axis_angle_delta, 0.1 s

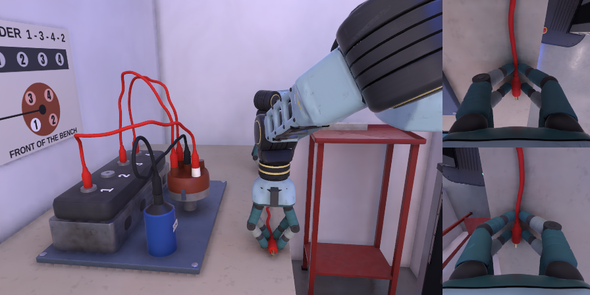R 409 -196 16, 0 1 -100, 99 14 0, 4, tips 18 -8 133, 19 12 133, -19 16 131, -19 -15 131. L 343 234 17, 1 0 -100, -99 -14 0, 4, tips 19 9 133, 19 -11 133, -19 -16 131, -19 16 131. Base. Camera 291 786 366, 26 -92 -28, -96 -26 -2

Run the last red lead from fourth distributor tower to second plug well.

right position: 0.1 0.0 -0.3; rotation: -0.90 0.05 -0.43 0.2; gripper: 0.0; thumb: 0.0 1.3 -0.6; index: 0.0 -1.8 -0.8; middle: 0.0 -1.6 -0.6; ring: 0.0 1.4 -0.5
left position: 0.1 0.0 -0.2; rotation: 0.97 0.22 0.13 0.2; gripper: 0.0; thumb: 0.0 -1.5 -0.7; index: 0.0 2.1 -1.0; middle: 0.0 1.8 -0.7; ring: 0.0 -1.8 -0.7
base: 0.0 0.0 0.0
